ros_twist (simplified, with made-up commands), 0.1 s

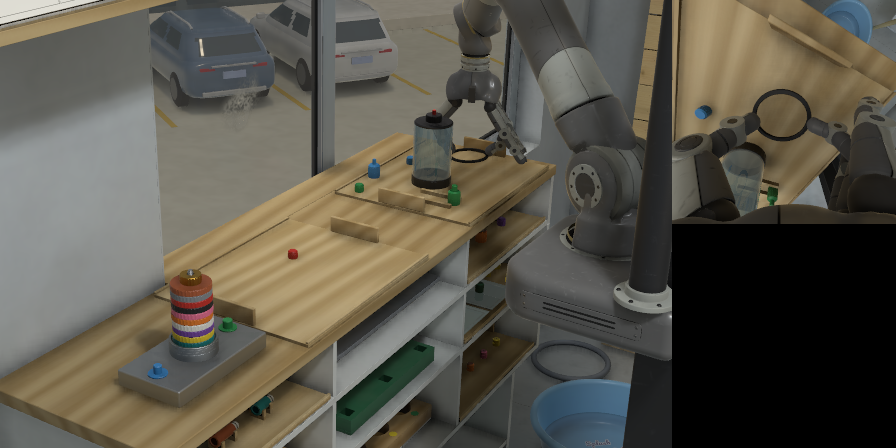R 521 -413 45, 0 0 -100, -91 -41 1, 61, tips 0 -44 168, 30 104 173, 0 41 167, -30 106 172. Base. Camera -487 1555 812, 52 -76 -39, -82 -57 1

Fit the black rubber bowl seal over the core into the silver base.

twist: {linear: {x: 0.003, y: -0.001, z: 0.026}, angular: {x: 0.00, y: 0.00, z: 0.00}}
gripper: {position: 0.046}
thumb: {thumb_x: 0.000, thumb_y: 0.000, thumb_z: 0.000}
index: {index_x: 0.000, index_y: 0.000, index_z: 0.000}
middle: {middle_x: 0.000, middle_y: 0.000, middle_z: 0.000}
ring: {ring_x: 0.000, ring_y: 0.000, ring_z: 0.000}
cmd_vel: {linear: {x: 0.000, y: 0.000}, angular: {z: 0.00}}
